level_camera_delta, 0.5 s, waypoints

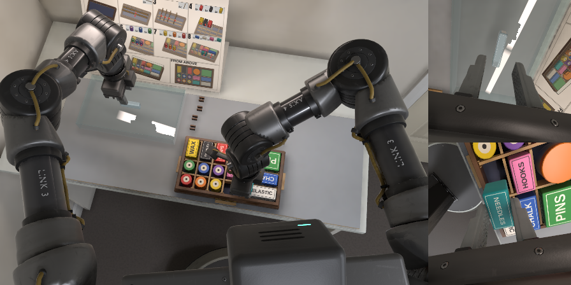R 61 998 266, 0 100 0, 24 0 97, 30. L -260 986 522, 0 100 0, 17 0 98, 36. Base. Camera 1113, -1 93 36, 100 1 0

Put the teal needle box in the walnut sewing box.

R482518503500492500494 L501499501500500500500 B500500500
